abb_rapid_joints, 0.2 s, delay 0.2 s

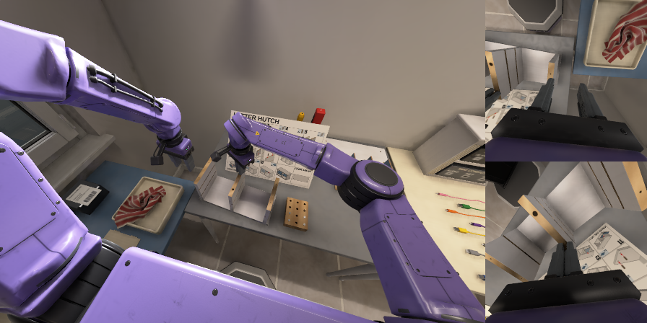R joints 87 -3 91 72 51 110 -104, 473 114 177, 0 0 -100, 59 81 0, 6. L joints 165 6 -8 124 6 -47 0, 411 307 229, 1 0 -100, 13 99 0, 46. Torso joints 786. Base. Head 14 52. Camera 123 18 695, 60 15 -79, 24 -97 0
T_ROB_R: MoveAbsJ [86.9,-3.1,91.0,71.9,50.9,109.9,-104.4], vmax, fine, tool0;
T_ROB_R: g_MoveTo 6.2;
T_ROB_L: MoveAbsJ [165.4,6.4,-8.3,124.1,6.2,-46.9,-0.2], vmax, fine, tool0;
T_ROB_L: g_MoveTo 46.1;
Set_torso [785.7];
Set_base [0.0,0.0,0.0];
Set_head [14.1,52.0];

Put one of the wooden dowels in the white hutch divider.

T_ROB_R: MoveAbsJ [86.7,-3.0,90.9,72.2,50.8,109.7,-104.1], vmax, fine, tool0;
T_ROB_R: g_MoveTo 18.2;
T_ROB_L: MoveAbsJ [165.3,6.4,-8.3,124.1,6.2,-46.9,-0.2], vmax, fine, tool0;
